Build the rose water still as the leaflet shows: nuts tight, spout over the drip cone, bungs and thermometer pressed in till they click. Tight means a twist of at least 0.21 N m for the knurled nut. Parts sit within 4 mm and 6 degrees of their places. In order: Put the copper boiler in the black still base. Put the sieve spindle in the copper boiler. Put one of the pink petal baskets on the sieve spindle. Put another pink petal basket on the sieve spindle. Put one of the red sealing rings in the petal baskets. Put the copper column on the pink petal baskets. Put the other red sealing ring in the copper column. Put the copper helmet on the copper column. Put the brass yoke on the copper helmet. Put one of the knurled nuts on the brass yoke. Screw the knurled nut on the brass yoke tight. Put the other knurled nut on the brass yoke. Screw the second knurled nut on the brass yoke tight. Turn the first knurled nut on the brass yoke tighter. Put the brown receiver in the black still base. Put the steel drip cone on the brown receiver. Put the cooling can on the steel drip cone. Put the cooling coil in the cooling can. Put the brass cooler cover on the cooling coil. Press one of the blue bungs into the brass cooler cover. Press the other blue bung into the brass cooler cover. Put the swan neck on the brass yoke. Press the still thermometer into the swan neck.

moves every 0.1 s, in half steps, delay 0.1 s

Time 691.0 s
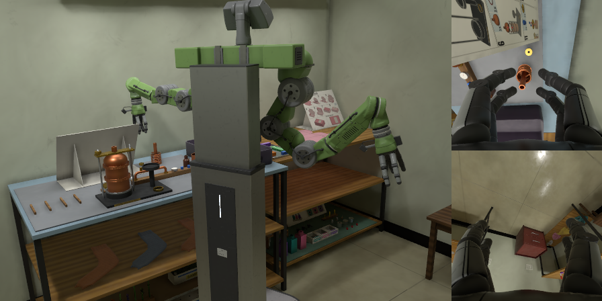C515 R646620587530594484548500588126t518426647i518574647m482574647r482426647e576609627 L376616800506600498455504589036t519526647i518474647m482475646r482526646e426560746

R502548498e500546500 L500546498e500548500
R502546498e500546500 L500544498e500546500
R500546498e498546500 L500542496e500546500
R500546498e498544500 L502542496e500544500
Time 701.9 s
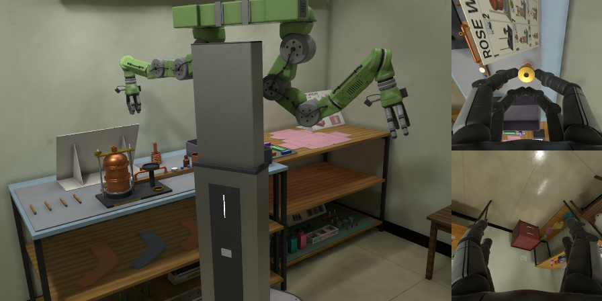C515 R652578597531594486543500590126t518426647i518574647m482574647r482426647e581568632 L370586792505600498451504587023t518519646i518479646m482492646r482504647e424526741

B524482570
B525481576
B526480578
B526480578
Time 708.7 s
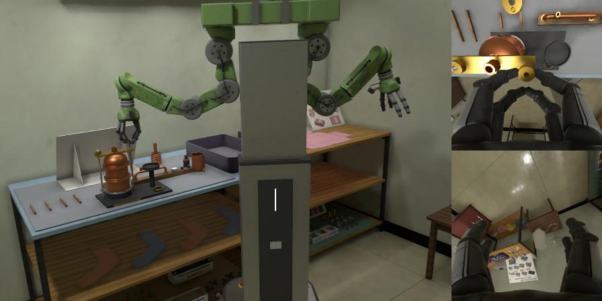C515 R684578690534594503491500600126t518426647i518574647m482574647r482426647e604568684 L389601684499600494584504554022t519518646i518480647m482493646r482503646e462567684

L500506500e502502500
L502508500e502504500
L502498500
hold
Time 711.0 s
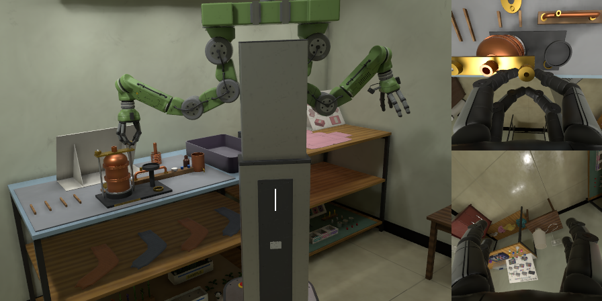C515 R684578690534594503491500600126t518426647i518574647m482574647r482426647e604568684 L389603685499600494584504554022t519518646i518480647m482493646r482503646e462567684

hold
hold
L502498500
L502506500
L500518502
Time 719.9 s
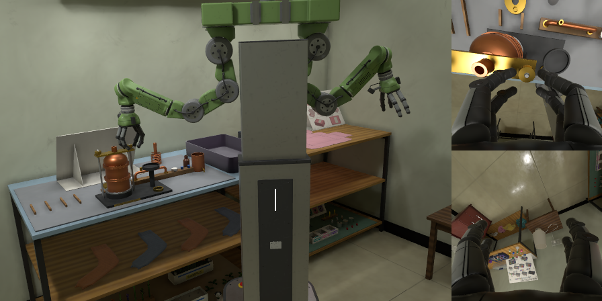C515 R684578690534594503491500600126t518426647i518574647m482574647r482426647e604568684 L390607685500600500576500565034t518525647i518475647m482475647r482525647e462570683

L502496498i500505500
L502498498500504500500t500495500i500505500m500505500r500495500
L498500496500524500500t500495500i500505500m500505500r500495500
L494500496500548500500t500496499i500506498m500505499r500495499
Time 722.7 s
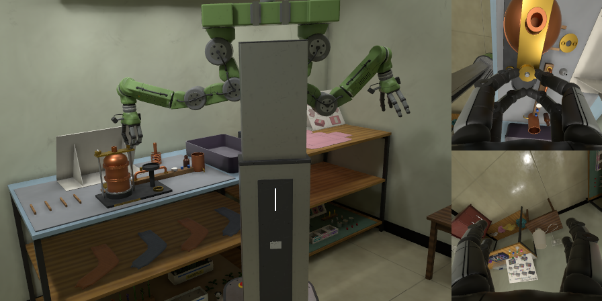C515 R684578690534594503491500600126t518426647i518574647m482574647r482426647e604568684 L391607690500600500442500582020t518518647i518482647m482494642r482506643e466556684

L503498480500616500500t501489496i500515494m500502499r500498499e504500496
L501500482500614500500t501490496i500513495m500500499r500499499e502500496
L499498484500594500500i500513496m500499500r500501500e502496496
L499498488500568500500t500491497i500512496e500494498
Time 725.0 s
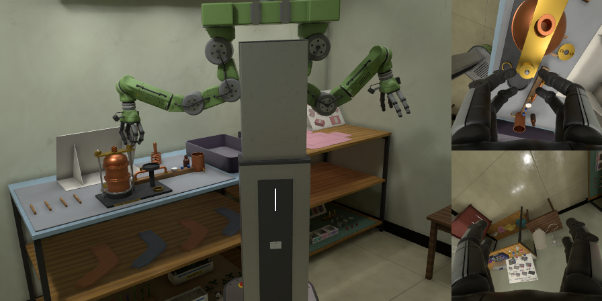C515 R684578690534594503491500600126t518426647i518574647m482574647r482426647e604568684 L389604692500600500414500551034t518526647i518475646m482476647r482525647e464562685

L484500503500384500500e480508503
L484500501500384500500e484498501
L486498497500382500500
L486498493500382500500e484502499
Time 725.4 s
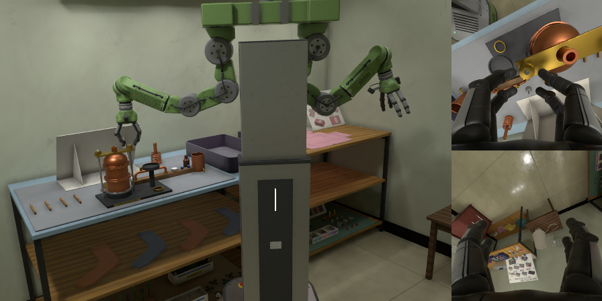C515 R684578690534594503491500600126t518426647i518574647m482574647r482426647e604568684 L386604692500600500404500471034t518526647i518475646m482475647r482525647e459564685

L487498487500384500500e488502497
L491500485500384500500e492500496
L495500484500382500500e496500494
L499500482500382500500e500502494
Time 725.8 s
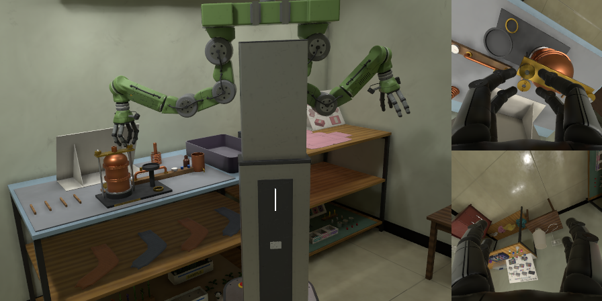C515 R684578690534594503491500600126t518426647i518574647m482574647r482426647e604568684 L383604690500600500457500409034t518526647i518475646m482475647r482525647e457564685

L501498482500382502500e502502494
L503498482500382502500e504500494
L507498482500384500500e506498494
L509498483500384500500e506500494
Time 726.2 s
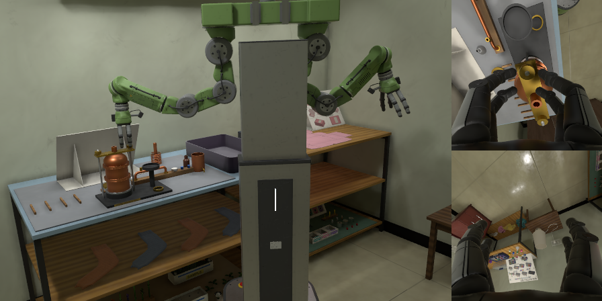C515 R684578690534594503491500600126t518426647i518574647m482574647r482426647e604568684 L383604687500600500539500408034t518526647i518475646m482475647r482525647e457564683

L513498487500384500500e510500495
L515500489500382500500e514502497
L516502493500382500500e516504497
L518502497500382500500e516506499
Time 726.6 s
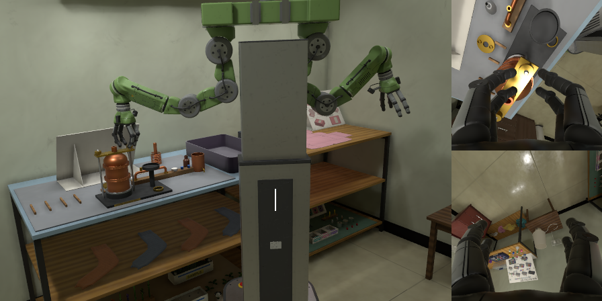C515 R684578690534594503491500600126t518426647i518574647m482574647r482426647e604568684 L386604684500600500594500467034t518526647i518475646m482475647r482525647e459564682

L520504501500384500500e516506499
L518506503500388500500e516510501
L514508505500406500500e514512501
L510506505500430500500e508512500
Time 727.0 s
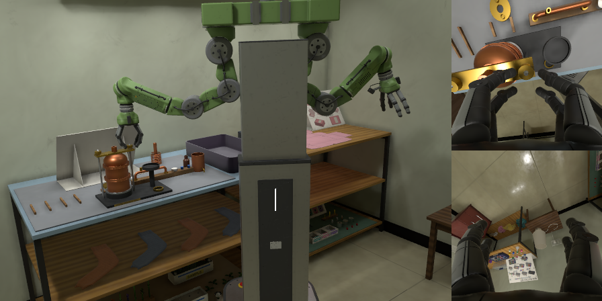C515 R684578690534594503491500600126t518426647i518574647m482574647r482426647e604568684 L389606684500600500589500545034t518526647i518475646m482475647r482525647e462566682

Re500498500 L506502502500462500500e502508500
L502500500
L500498500500498500500
L500500498
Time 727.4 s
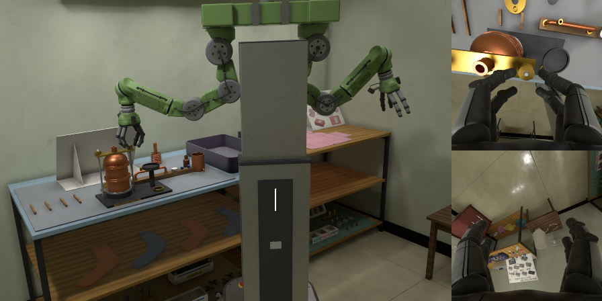C515 R684578690534594503491500600126t518426647i518574647m482574647r482426647e604568684 L390606685500600500576500565034t518526647i518475646m482475647r482525647e463567683

Lt500496499i500502500m500503500r500497500
L500500498t500494499i500504500m500505500r500495500
L498502500t500494500i500504500r500495500
Lt500495500i500504500m500505500r500495500
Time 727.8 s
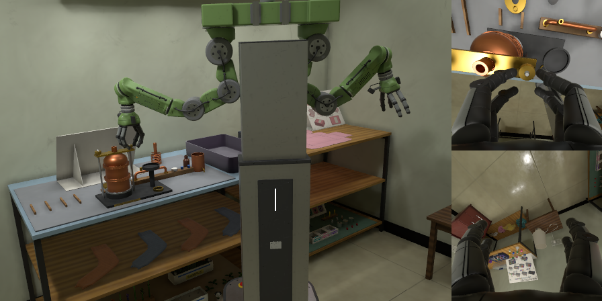C515 R684578690534594503491500600126t518426647i518574647m482574647r482426647e604568684 L390606685500600500576500565028t518522646i518477646m482478647r482522647e463567683

L498502500500504500500t500501500i500504500m500505500r500495500
L496500498500524500500i500504500
L492500496500548500500t500495498i500505498m500505498r500494498
L490500493500578500500t500484495i500518493m500517493r500482492
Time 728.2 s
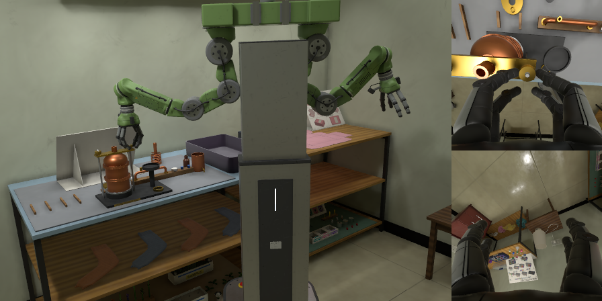C515 R684578690534594503491500600126t518426647i518574647m482574647r482426647e604568684 L389606684500600500583500556025t518522647i518481647m482483647r482517647e462567683

L488500493500602500500t500476490i500529485m500528485r500472484
L486498497500614500500t500474488i500532483m500528484r500472484
L484498499500618500500t500476489i500532484m500520489r500480489
L482498503502618500500t500479491i500529486m500517491r500483492
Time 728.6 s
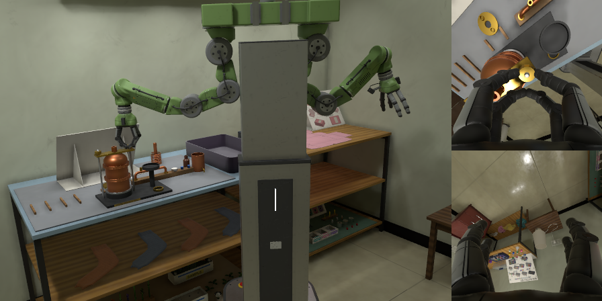C515 R684578690534594503491500600126t518426647i518574647m482574647r482426647e604568684 L386607684501600500599499488019t518517646i518482645m482494642r482505641e461564682

L484498507502618500500t500480492i500527488m500516493r500485493e490476501
L485498511500616502500t500481492i500525489m500514493r500487493e494474504
L487500515500616502500t500483493i500524490m500513494r500488494
L493500518500618500500t500484494i500521492m500511495r500490496
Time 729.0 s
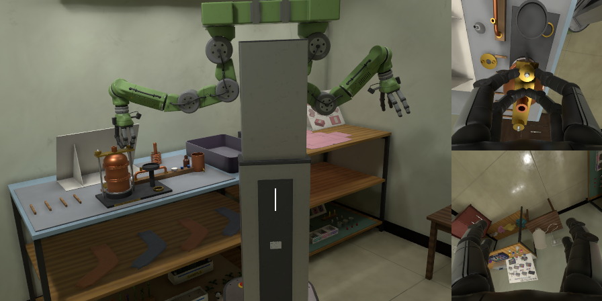C515 R684578690534594503491500600126t518426647i518574647m482574647r482426647e603567684 L383607686500600500558499418020t519518646i518482646m482494642r482505642e459559683

L497500518500618500500t499485495i500520493m500509496r500492497
L501500518502616500500t499487495i500518493m500508496r500493497
L505500516502616500500t499488495i500517494m500506497r500494497
L507500516500618500500t500489496i500515495m500504498r500497498
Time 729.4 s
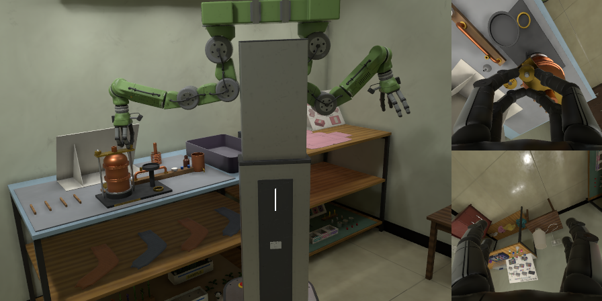C515 R684578690534594503491500600126t518426647i518574647m482574647r482426647e603567684 L383607689500600500478500402020t518518647i518482646m482494643r482505643e458556684

L509500515500618500500t500491497i501513496m500502499r500498499
L511500511500616500500i501512496r500499499e512500503
L516500507500616500500m500502499e514508501
L516500503500618500500t500492497i501512496m500501499e516510501
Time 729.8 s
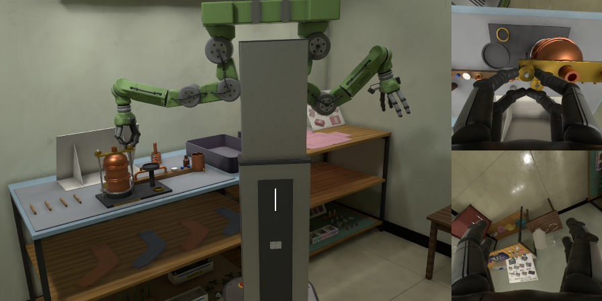C515 R684578690534594503491500600126t518426647i518574647m482574647r482426647e603567684 L385607692500600500413500451021t519518647i518481646m482493643r482506643e460553685

L516500501500618500500e516508499
L518500497500618500500r500499500e516508497
L518500493500618500500e518508497
L517502489500616500500t500491497i501516495m500504499r500497499e516506495
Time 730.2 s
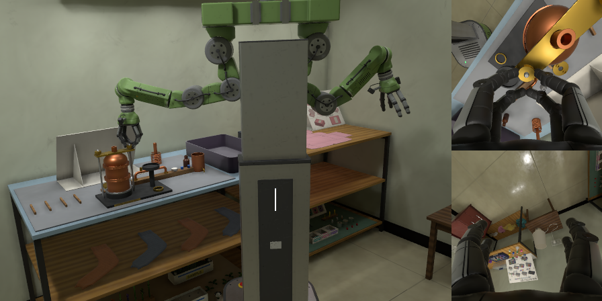C515 R684578690534594503491500600126t518426647i518574647m482574647r482426647e603567684 L388607692500600500405500532021t519518646i518481646m482492643r482506643e464555685

L515500485500618500500t500490496i501516494m500505498r500496498e512506495
L511500483500618498500i501516494e508506494
L507502480500618498500i501514495e504504494
L503500480500616500500i501514495e502502494
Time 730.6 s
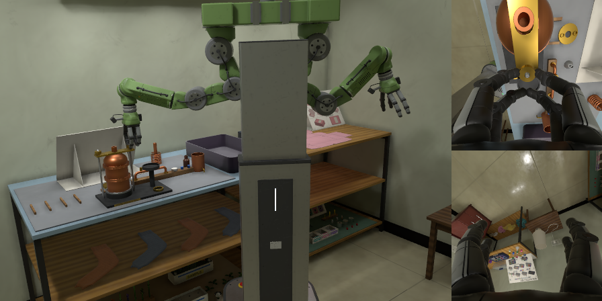C515 R685578690534594503491500600126t518426647i518574647m482574647r482426647e604568684 L391607690500600500460500592020t519519647i518482646m482493643r482506643e466557684

L499500480500614500500t500488496i501515495r500496498e502496496
L497500484500594500500e498494496
L497500488500568500500t500487495i501515494m500505498r500495498e496500498
L496500494500538500500e496504500
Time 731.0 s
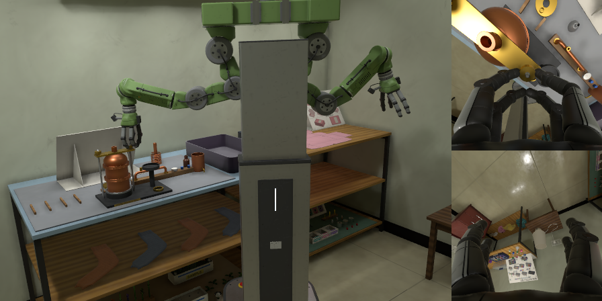C515 R685578690534594503491500600126t518426647i518574647m482574647r482426647e603567684 L391607686500600500531500595020t519519647i518482646m482493643r482506642e467556683

L498500496i501514494
Li501514495
hold
Lt500490497i501511497m500503499r500497499
Lt500497499i500504499m500501500r500499500
Lt500501500i500499500m500499500r500501500
Lt500501500m500499500r500501500
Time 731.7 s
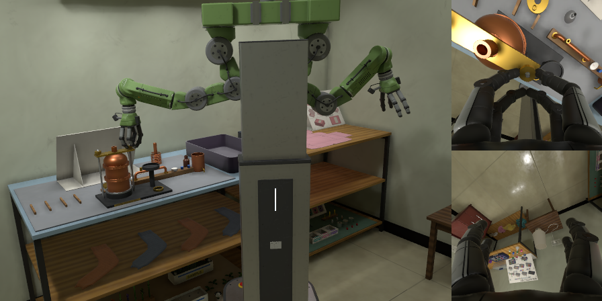C515 R685578690534594503491500600126t518426647i518574647m482574647r482426647e604567684 L391607686500600500542500591022t519520647i518482646m482493643r482506643e467557683

L500502500500496500500t500501500i500498500m500498500r500502500
L502500504500476500500t500502500i500497500m500497500r500503500
L502496508500452500500t500505500i500494500m500492501r500509501
L503492512500420500500t500506499i500495500m500488502r500513502
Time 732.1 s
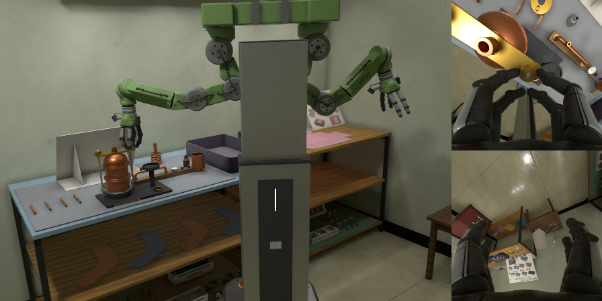C515 R684578690534594503491500600126t518426647i518574647m482574647r482426647e604567684 L391607686500600500531500595027t519523647i518480646m482490643r482509643e467557683

L503490514500398500500t500503499m500488502r500513502
L499492516500386500500t500499499m500491502r500510502
L495494516500382500500t500498500m500494502r500506502
L491498513500382500500
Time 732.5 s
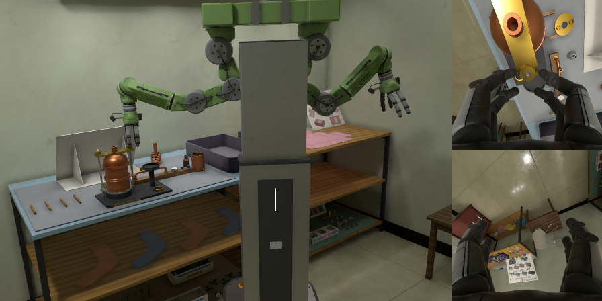C515 R684578690534594503491500600126t518426647i518574647m482574647r482426647e604567684 L391605689500600500461500592034t519526646i518475646m482478646r482522645e466560684

L487498511500384500500
L485498509500384500500m500499500
L484498507500382500500
L482500505500382500500
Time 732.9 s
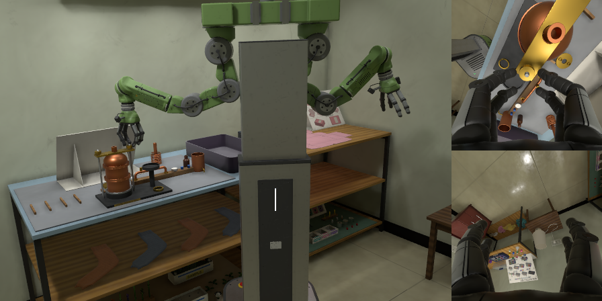C515 R684578690534594503491500600126t518426647i518574647m482574647r482426647e604567684 L388605692500600500405500532034t519525646i518475646m482476647r482525647e462564685

L482500499500384500500e478504501
L484498495500384500500e484496499
L487498491500384500500e488494497
L487498487500382502500e490498497
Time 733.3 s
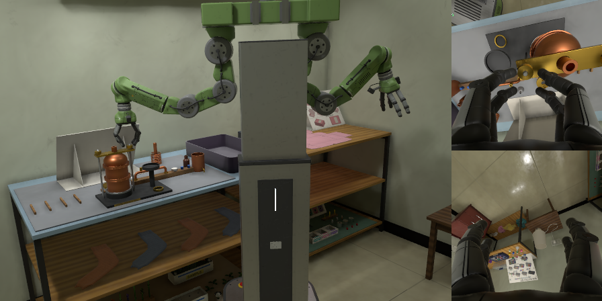C515 R684578690534594503491500600126t518426647i518574647m482574647r482426647e604567684 L385605692500600499413500451034t519525646i518475646m482475646r482525647e458565685

L489498485500382502500e492500496
L493498484500382500500e494500496
L497498484500384500500e496502494
L499498482500384500500e500502494
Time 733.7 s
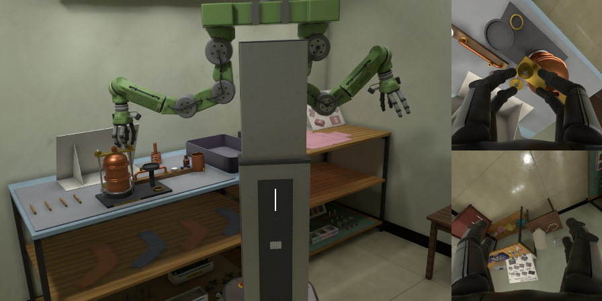C515 R684578690534594503491500600126t518426647i518574647m482574647r482426647e604568684 L382605689500600500478500403034t519525646i518475646m482475646r482525647e456565684

L503500482500384500500e504502494
L507500484500382500500e508500494
L511502487500382500500e512504495
L515500489500382500500e514502497
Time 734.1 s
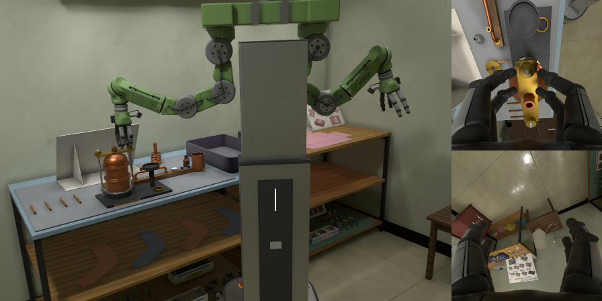C515 R684578690534594503491500600126t518426647i518574647m482574647r482426647e604568684 L383605685500600500557500418034t519525646i518475646m482475646r482525647e456565683

L517500491500382500500e516504497
L518500493500384500500e516504497
L518504497500384500500e516506499
L518506501500382500500e518508501
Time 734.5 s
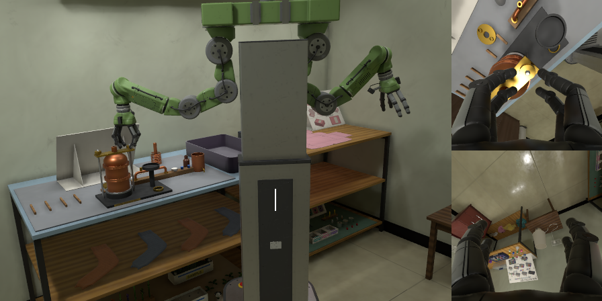C515 R684578690534594503491500600126t518426647i518574647m482574647r482426647e603567684 L386605684500600500599500487034t519525646i518475646m482475646r482525647e459566682

L518508503500386500500
L514506505500406500500
L508504504500432500500
L504502502500462500500
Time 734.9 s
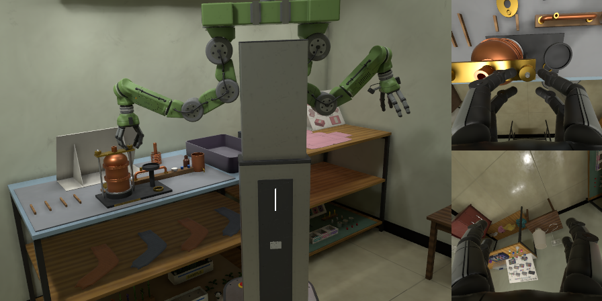C515 R684578690534594503491500600126t518426647i518574647m482574647r482426647e604567684 L389607684500600500582500557034t519525646i518475646m482475646r482525647e462569682

hold
hold
hold
L504498498t500496500i500504500m500505500r500495500
hold
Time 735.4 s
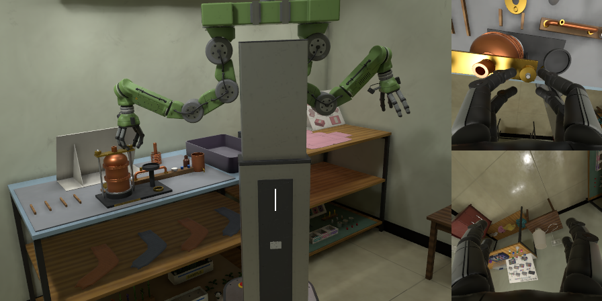C515 R684578690534594503491500600126t518426647i518574647m482574647r482426647e604567684 L389607685500600500576500565033t519525646i518475646m482475646r482524647e462570682

L504498498t500496500i500504500r500495500
L502498498500504500500t500496500i500504500m500505500r500495500
L500498496500524500500t499500500i500504500m500504500r500496500
L496500494500548500500t500499500i500501500m500501500r500499500
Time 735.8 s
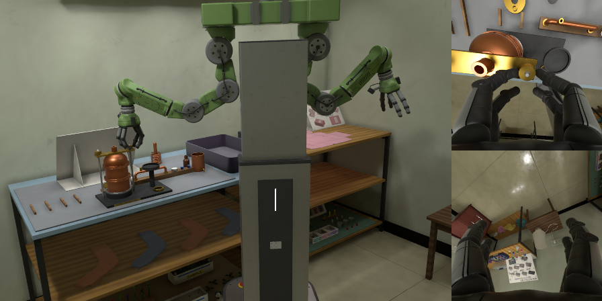C515 R684578690534594503491500600126t518426647i518574647m482574647r482426647e604567684 L390607684500600500578500563025t519521647i518479647m482481646r482518647e463570682

L490500493500578500500t500490497i500514495m500512495r500487495
L486500493500602500500t500481492i500527488m500524488r500475488
L484500497500616500500t500476489i500534482m500531483r500469482
L482500501500618500500t500479490i500532483m500521489r500480488
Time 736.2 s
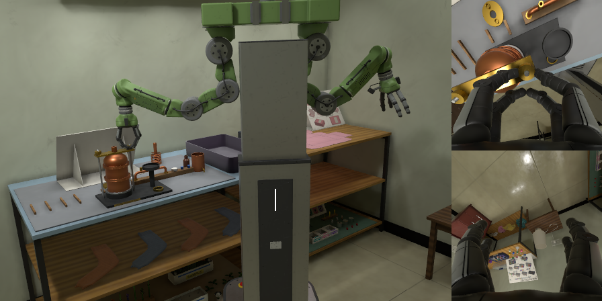C515 R684578690534594503491500600126t518426647i518574647m482574647r482426647e604567684 L387607683500600500600500509020t519517646i518481646m482494641r482505642e461567682

L484498507500618502500t500479491i500533484r500482491
Re500502500 L485498509500618502500t500480492i500531486m500517492r500483492e492474504
L489498513500618500500i500530486m500516492r500484492
L491498515500618500500t500482492i500528487m500515493r500485492
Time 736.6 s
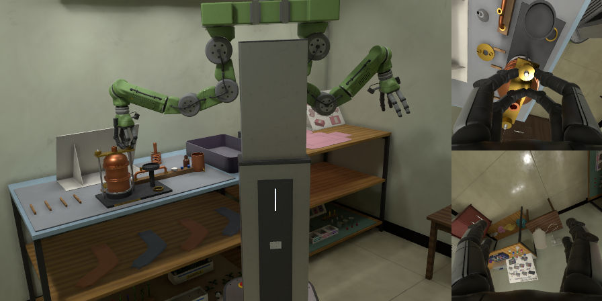C515 R684578690534594503491500600126t518426647i518574647m482574647r482426647e604568684 L384607684500600500573500432019t519517646i518481646m482495642r482505642e459563682

L495500516500616500500t500484493i500526489m500512494r500488494
L499500516500616500500t500487495i500523491m500509496r500491496
L505500516500618500500t499488496i500521492m500508497r500493497
L509500517500618500500t499489496i500520493m500506498r500494497
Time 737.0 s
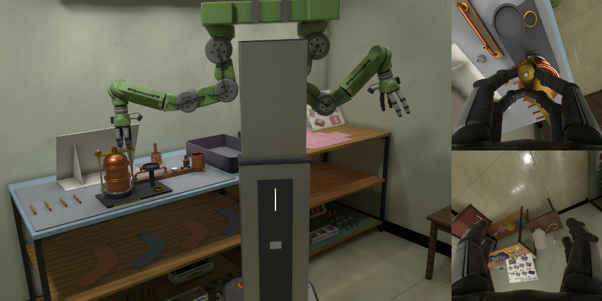C515 R684578690534594503491500600126t518426647i518574647m482574647r482426647e604568684 L382607688500600500499500400020t519517646i518481646m482494642r482505642e458558683

L513500515500618500500t500490496i500518494m500505498r500495498
L515500513500618500500t500491497i500516495m500503499r500497499
L517498509500618500500t501492497i500515495m500502499r500498499
L520498507500616500500t500493497i500514495m500501499r500498499
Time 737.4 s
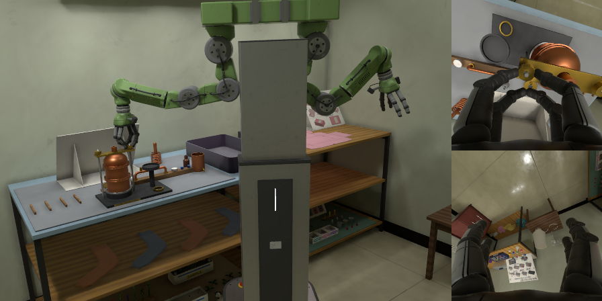C515 R684578690534594503491500600126t518426647i518574647m482574647r482426647e604568684 L384607692500600500425500434020t518517646i518481647m482493643r482506643e459555685

L520498503500616500500i500513496m500501500r500499500e518500499
L522500497500618500500i500512496m500501500e516510499
L520500493500618500500t500491497i500514495m500502499r500498499e516512497
L519500489500618500500m500503498r500497498e516508497
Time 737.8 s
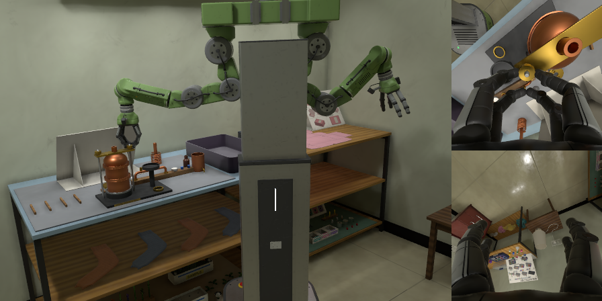C515 R684578690534594503491500600126t518426647i518574647m482574647r482426647e604568684 L388607693500600500401500512021t518518646i518481647m482493643r482507644e463555685

L515500487500616500500m500504498e514506497
L513500483500616500500t501490497i500514495e510506497
L511500481500618500500t501489496i500516494m500504498r500496498e508506494
L507500478498618500500r500495498e506504494
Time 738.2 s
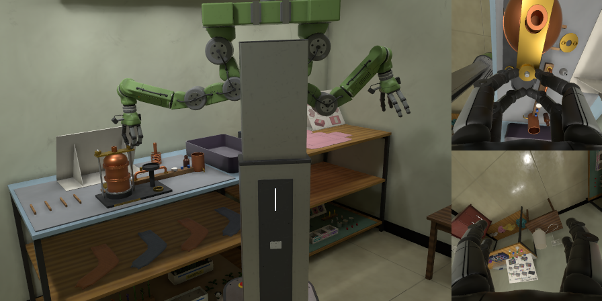C515 R685578690534594503491500600126t518426647i518574647m482574647r482426647e604568684 L391607691500600501442499581021t518519647i518482646m482493643r482506643e466556684

L503498478498616500500t500489496r500496498e504502496
L499498480500612500500e500496496
L497498484500594500500i500515495e498498496
L495498488500570500500e496498498
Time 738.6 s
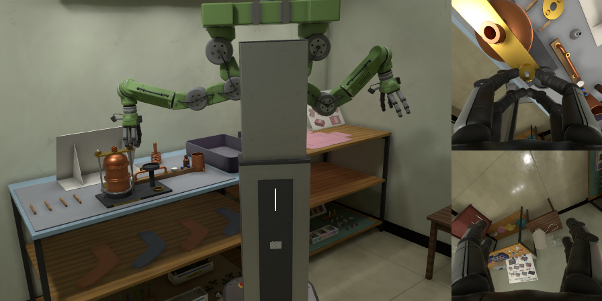C515 R685578690534594503491500600126t518426647i518574647m482574647r482426647e604568684 L392607687501600500518499598020t519518647i518482646m482493643r482506643e467557683

L496498494500538500500e496500500
hold
hold
hold
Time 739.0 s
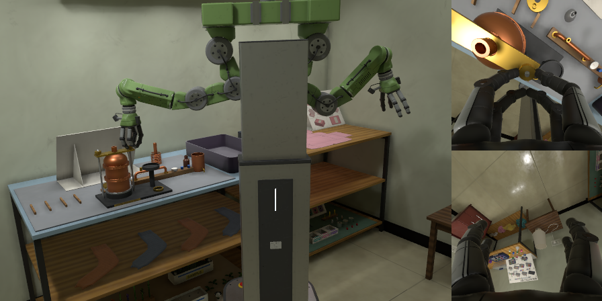C515 R684578690534594503491500600126t518426647i518574647m482574647r482426647e604568684 L391607686501600500541500591021t519519647i518481647m482493643r482506643e467556683

Lt500495498i500507497m500502499r500498499
Lt501500500i500501500m500501500r500499500
Lt500501500i500499500m500499500r500501500
L498498500500496502500t500501500i500498500m500498500r500502500
L500498504500476500500t500502500i500498500m500497500r500503500
L504496506500452500500t500502500i500497500m500497500r500503500
L503492512500422500500t500506500i500495500m500489502r500512502
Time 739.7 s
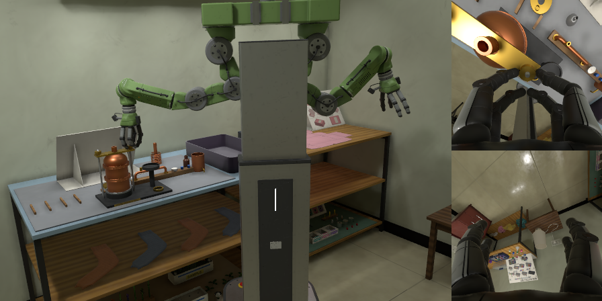C515 R684578690534594503491500600126t518426647i518574647m482574647r482426647e604568684 L391607687501600500531500595026t519521647i518479647m482491643r482509643e467557683

L503492514500398500500t500504500m500487503r500513503
L499492518500386500500t500502500m500488503r500512503
L493492516500382500500m500492502r500508502
L489496515500382500500
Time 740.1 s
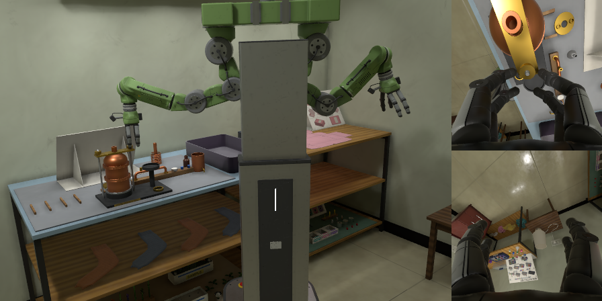C515 R684578690534594503491500600126t518426647i518574647m482574647r482426647e604568684 L391605690500600500461500592034t519526647i518475647m482478646r482521646e466560684

L487500511500382500500
L485500509500382500500
L484500507500384500500
L482500503500384500500m500499500r500501500e482508503
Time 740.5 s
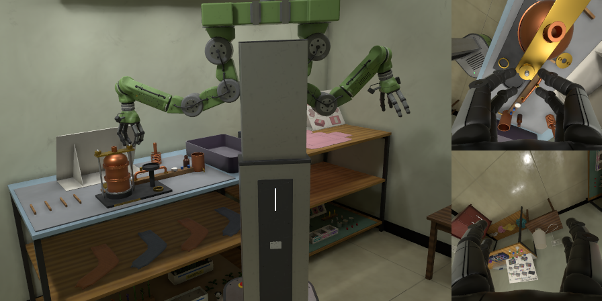C515 R684578690534594503491500600126t518426647i518574647m482574647r482426647e604568684 L388605692500600500405500532034t519525647i518475647m482476646r482524646e462564685

L482500497500384500500e482504501
L484498493500382500500e482502499
L484498493500382500500
L487496489500382500500e490498497
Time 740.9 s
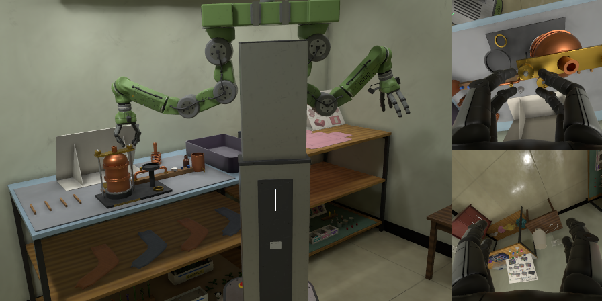C515 R684578690534594503491500600126t518426647i518574647m482574647r482426647e604568684 L385605692500600500413500451034t519525647i518475647m482475646r482525646e458565685

L491496485500384500500e494494496
L495498484500384500500e500494494
L499500484500382502500e500502494
L501498482500382502500e502504494
